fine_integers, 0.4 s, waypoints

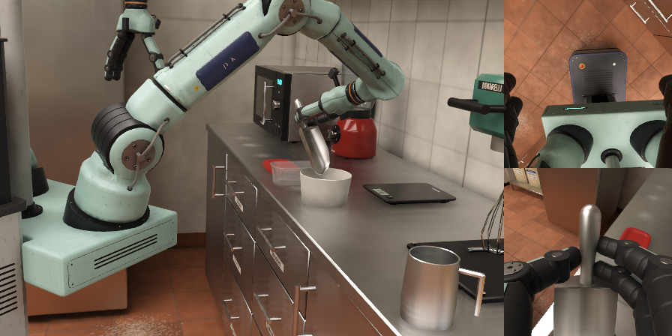R 639 -328 221, 25 86 -45, 96 -28 -1, 11, tips 0 -17 176, 15 17 178, -15 16 178. L 402 71 314, 0 0 -100, 0 -100 0, 152, tips 0 92 177, 15 -91 178, -15 -91 178. Camera -732 -995 447, 83 50 -24, 53 -85 4
63904,-32825,22059,-17965,-13435,-10995,1135,0,-1741,17576,1517,1724,17798,-1517,1563,17783,40247,7069,31424,31409,6,8,15230,0,9202,17657,1517,-9063,17800,-1517,-9063,17800

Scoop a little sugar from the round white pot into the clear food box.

63333,-35052,17468,-17277,-12721,-11832,0,0,339,16573,1517,-112,17051,-1517,-224,16993,40230,7029,31427,31418,4,5,15230,0,9205,17655,1517,-9064,17799,-1517,-9064,17799
